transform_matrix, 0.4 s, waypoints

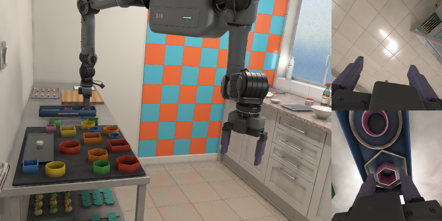R -20 -648 46, 0 -1 -100, -55 -83 1, 51. L 273 421 190, 0 0 -100, 0 -100 0, 94. Base. Camera 1080 726 524, -78 -57 -26, -61 79 9
right matrix: 0.834 -0.551 -0.004 -0.020 -0.551 -0.834 -0.008 -0.648 0.001 0.009 -1.000 0.046; gripper: 0.051
left matrix: 1.000 0.000 0.000 0.273 0.000 -1.000 0.000 0.421 0.000 0.000 -1.000 0.190; gripper: 0.094
base: 0.000 0.000 0.000

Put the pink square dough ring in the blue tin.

right matrix: 0.839 -0.544 -0.004 0.008 -0.544 -0.839 -0.009 -0.636 0.002 0.010 -1.000 0.080
